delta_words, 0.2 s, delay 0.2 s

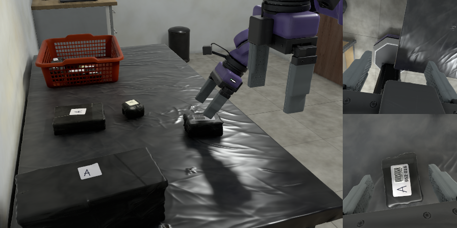R 92 418 896, -56 82 -8, -14 0 99, 94. L 157 208 499, 0 100 0, -30 0 95, 94. Camera 501, 0 44 90, 100 1 0

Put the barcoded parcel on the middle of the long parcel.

R left 3 down 28 near 1 tipaway 0 L right 0
